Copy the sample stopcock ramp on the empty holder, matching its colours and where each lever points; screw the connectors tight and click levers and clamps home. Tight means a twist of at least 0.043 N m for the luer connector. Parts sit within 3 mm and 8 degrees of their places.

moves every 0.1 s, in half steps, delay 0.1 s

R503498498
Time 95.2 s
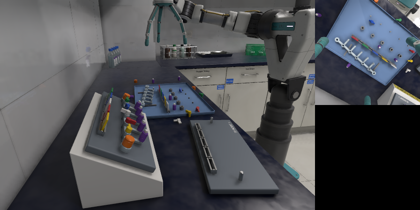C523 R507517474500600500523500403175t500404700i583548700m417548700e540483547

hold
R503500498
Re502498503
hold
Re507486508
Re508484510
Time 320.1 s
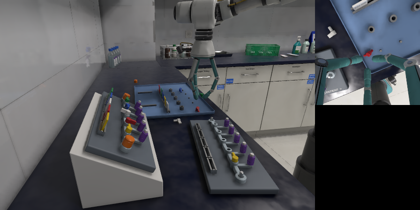C523 R540565424500600500574500568024t500481699i516509699m484509699e570490508

R503500501500498500500
hold
R502498499
hold
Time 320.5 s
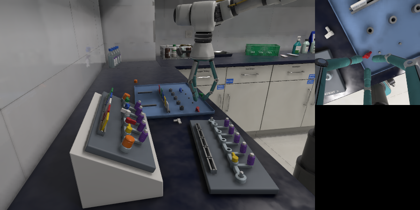C523 R540565425500600500573500568024t500481699i516509699m484509699e570490508

R502502499
R500522500
R498546501
R499562503
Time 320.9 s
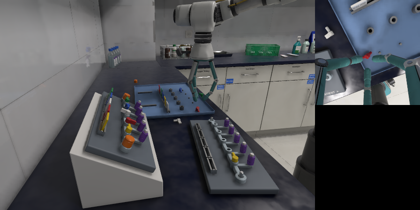C523 R539567425500600500573500568024t500481699i516509699m484509699e570491508

R500562500
R502544499
hold
hold
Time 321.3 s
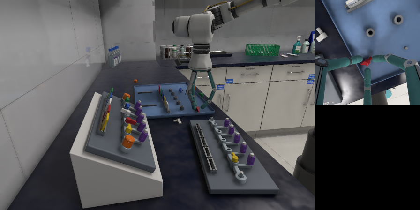C523 R539576425500600500573500568024t500481699i516509699m484509699e571494507

R503502501
hold
Rt500505500i496498500m504498500
hold
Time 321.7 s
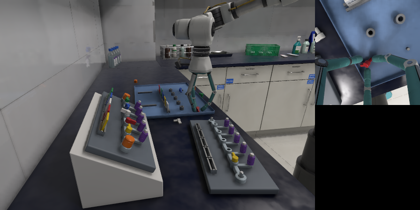C523 R539577425500600500573500568023t500482699i516509699m484509699e571494507

Rt500505500i496498500m504498500
Rt500505500i496497500m504498500
Ri496498500m504498500
Rt500501499i498499499m501499499
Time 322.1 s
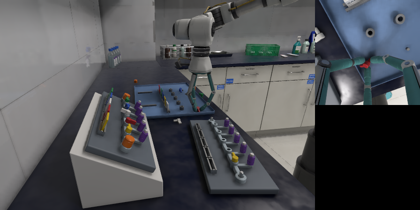C523 R539577425500600500573500568012t500488700i511506700m489507700e571494507

Rt500502499i497498498m502498499
hold
R496498500i497498499m503498499
R484496504t500502499
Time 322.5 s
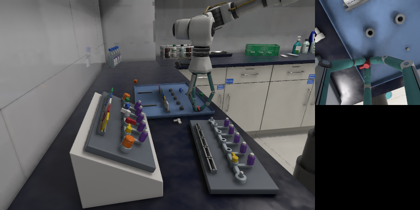C523 R539577425500600500573500568010t500489699i509506699m490506699e571494507

R473496506
R466496510
R470498508t500501500i499499500m501499500
Rt500500501i500500499m500500501
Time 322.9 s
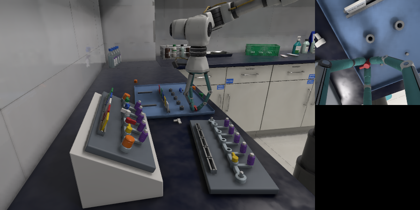C523 R535577426500600500573500568009t500489699i509506699m490506699e571493507

Rt500499500i501500500m499501500
Rt500498500i502501500m499501500
Rt500497499i502501500m498501499
Rt500496500i504502500m496502500
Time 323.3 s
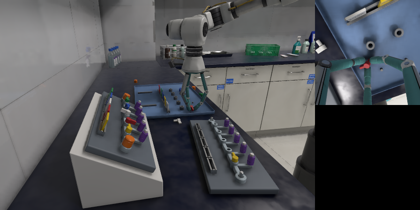C523 R533577427500600500573500568013t500487699i511506699m489507699e570493507

Rt500493500i506504500m494503500
hold
Rm497502500
Ri502501500
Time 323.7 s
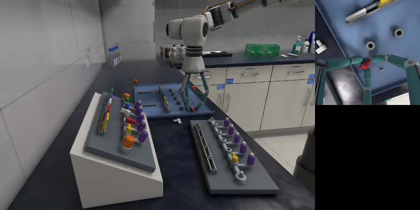C523 R533577427500600500573500568027t500480699i517510699m483510699e570493507

hold
hold
R504474495505500502500
R505452488514500504500t500502500i499499500m502499500
R510442474530498509500t500503499i496497499m505497499
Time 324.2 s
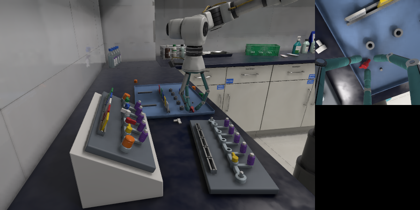C523 R533574427499600502573499568028t500480699i518511699m483510699e569493506

R515448457548498512500t500513496i483490494m518490494
R518462446561498514500t500499500i500500501m501500500
R518472442569498517500t500508498i491495497m509495497e422482331
R517482445572496517500t500494503i508505504m490505504e427466316
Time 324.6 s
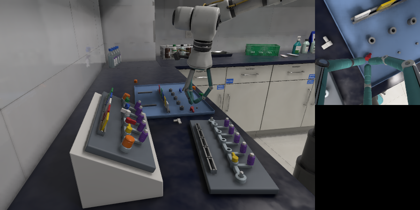C523 R535568422493596528573485567012t500486698i511506698m491506697e559492487

R516490450570496518500i505503502m493504502e439454312
R511500466560496517500e458458342
R506510483546498513500e476468383
R503510496528498509500e489480431
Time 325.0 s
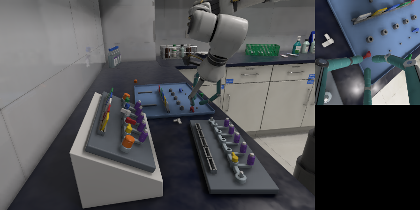C523 R536567417485580558573470561023t500482700i515509699m485509699e551486461

hold
hold
hold
hold
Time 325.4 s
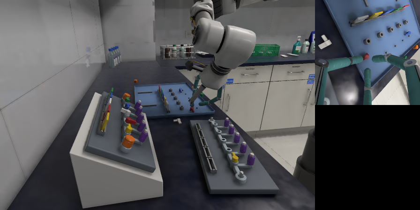C523 R536568418483576563574468559023t500482700i515509699m484509699e551484457

hold
R500486504484512504500t500494500i505503500m495502500e496474530
R499474510466524510500i506503500m494503500e495446565
R496460518450540514500t500495500e499432606
R497452524439550513500i502501500e514444641
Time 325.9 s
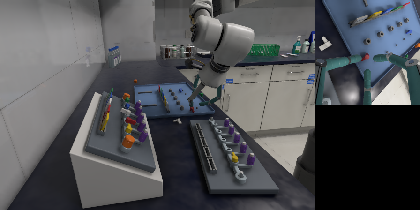C523 R535566418484581557578475557034t500477700i520511699m480512699e550478464

R497450527435558511500e529462655
R495448528433562507500
R494450526435564502500
R496456525437564498500
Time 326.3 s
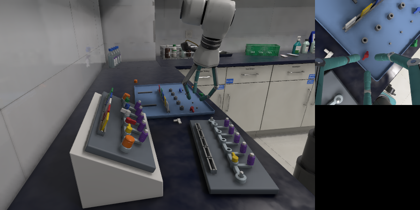C523 R535560421492595530593496536036t500476700i521512700m478512699e555473488

R496474521447554495500e564516623
R495492516460542495500
R498502508475526496500
R499504503487514498500
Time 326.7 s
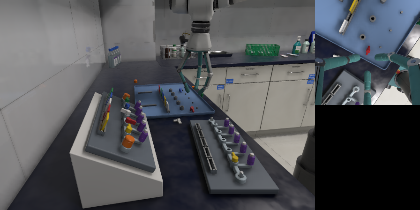C523 R534557423499600504600500508036t500476700i521512700m478512699e563475504

hold
hold
hold
R507502492514482504500t500503500i497499500m502499500
